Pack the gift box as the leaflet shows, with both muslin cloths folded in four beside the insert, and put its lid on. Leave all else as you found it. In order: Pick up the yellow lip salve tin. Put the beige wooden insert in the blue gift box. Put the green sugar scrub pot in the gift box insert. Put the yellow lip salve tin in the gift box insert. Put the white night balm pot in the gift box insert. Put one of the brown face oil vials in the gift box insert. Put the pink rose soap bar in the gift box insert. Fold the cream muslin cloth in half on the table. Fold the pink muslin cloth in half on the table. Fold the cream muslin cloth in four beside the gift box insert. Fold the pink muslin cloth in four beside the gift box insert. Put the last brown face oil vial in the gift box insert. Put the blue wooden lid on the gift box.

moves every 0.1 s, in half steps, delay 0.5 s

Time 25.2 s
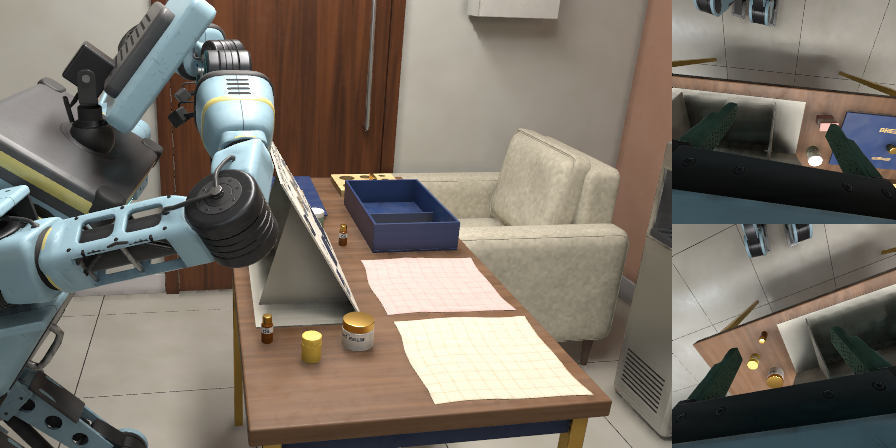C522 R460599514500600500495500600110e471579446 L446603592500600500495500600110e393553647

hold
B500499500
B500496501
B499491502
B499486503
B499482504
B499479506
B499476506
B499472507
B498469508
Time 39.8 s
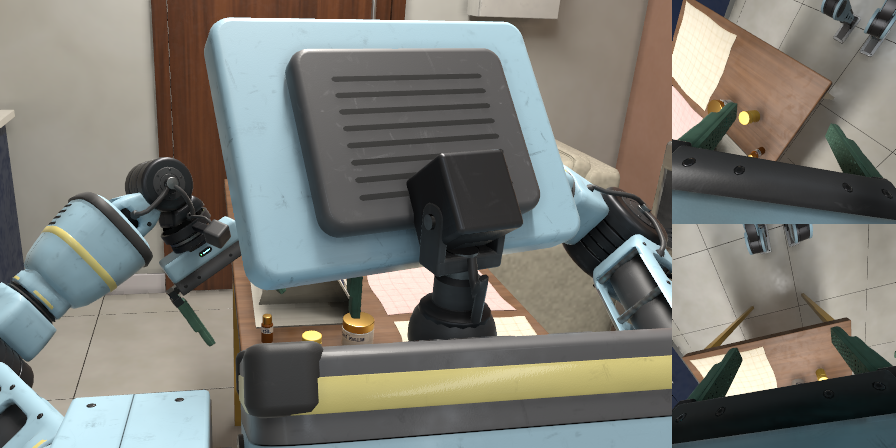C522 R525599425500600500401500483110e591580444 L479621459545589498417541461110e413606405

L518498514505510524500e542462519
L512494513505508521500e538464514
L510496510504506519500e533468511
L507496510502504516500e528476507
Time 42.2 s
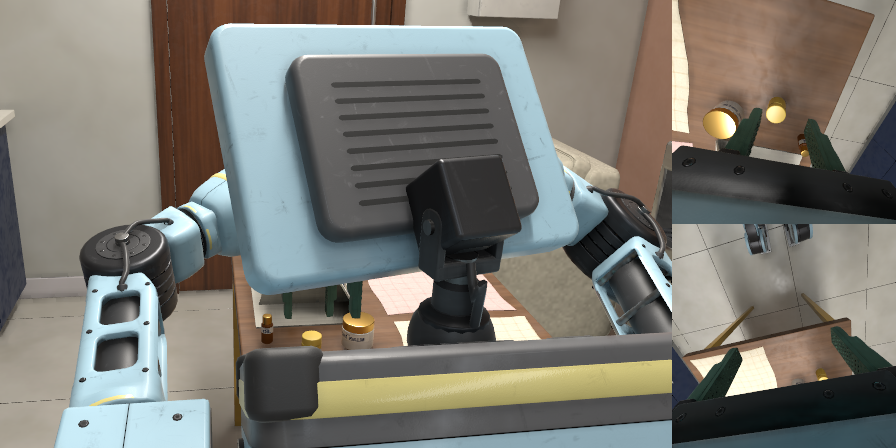C522 R525599425500600500401500483110e591580444 L496633480500600500402500483051e448591422

L500530500
L500526500
L500522500
L500512500
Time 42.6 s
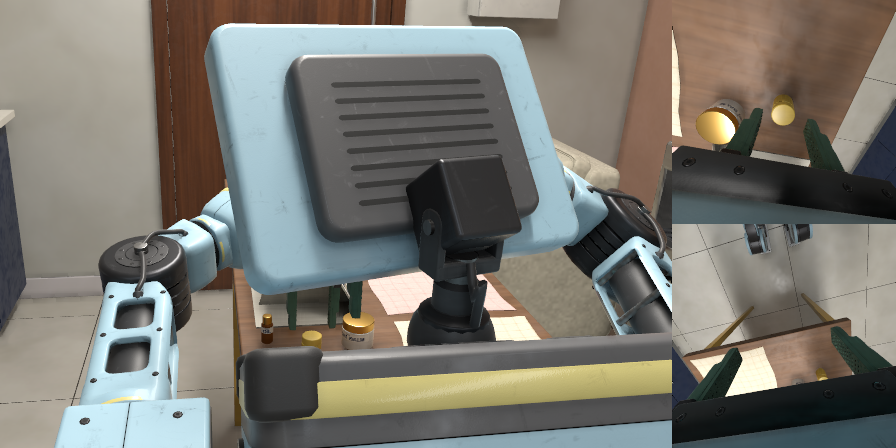C522 R525599425500600500401500483110e591580444 L497640483500600500402500483052e450594423

L500504500
hold
hold
L500500500500500500494
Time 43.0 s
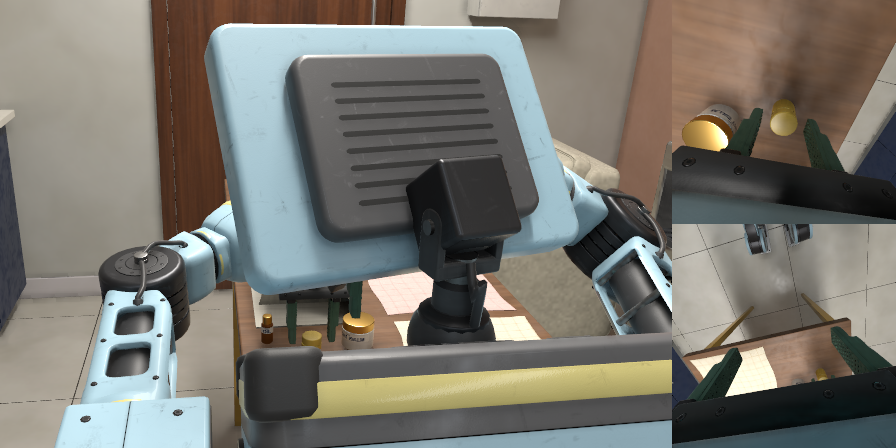C522 R525599425500600500401500483110e591580444 L497646483500600500402499483052e449597423

hold
L500500500500500500494
L500500500500500500494
L500500500500500500494
L500500500500500500494
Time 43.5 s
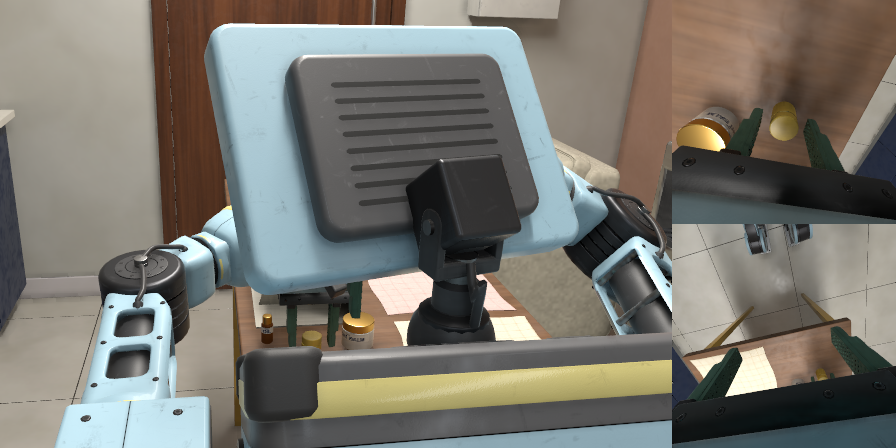C522 R525599425500600500401500483110e591580444 L497646483500600500402500483048e449597423

L500500500500500500494
L500500500500500500494
L500500500500500500494
hold
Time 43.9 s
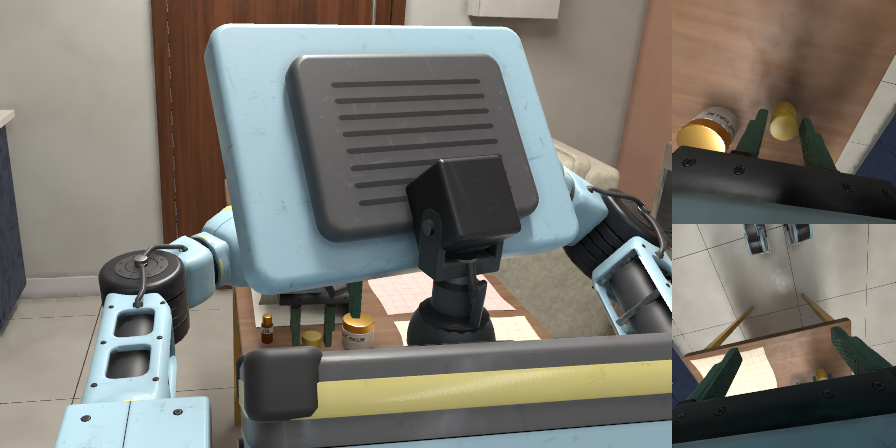C522 R525599425500600500401500483110e591580444 L497647483500600500402500483036e449597423

L500500500500500500494
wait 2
L500488500
L499474498
L500462497
L500456497
L499454496
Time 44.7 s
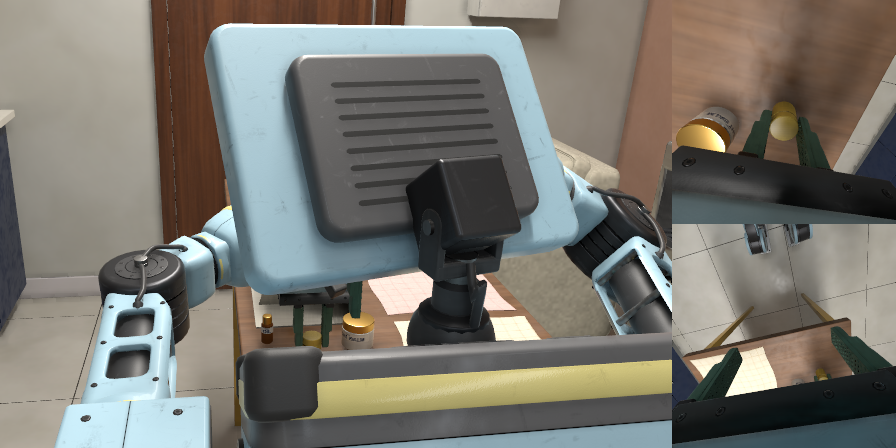C522 R525599425500600500401500483110e591580444 L497647483500600500402500483031e449597423

L496458491
L491460482
L486462468
L476468448
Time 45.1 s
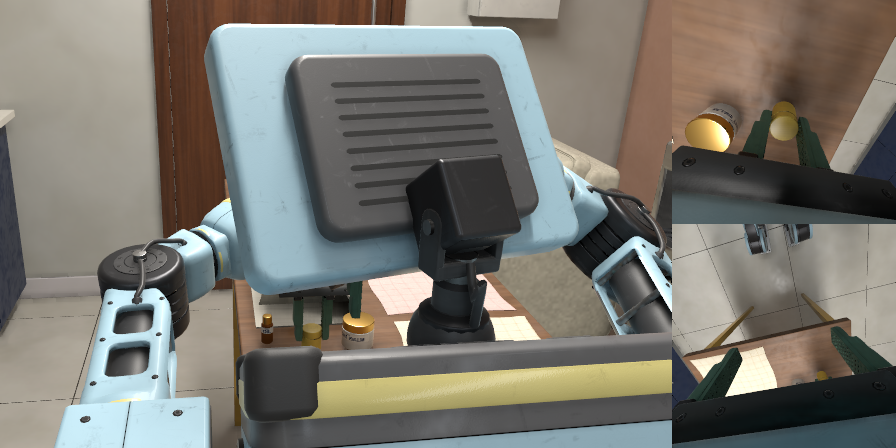C522 R525599425500600500401500483110e591580444 L497640483500600500402500483031e449594423

L467476432
L464480425
L464480422
L467482422e435486463
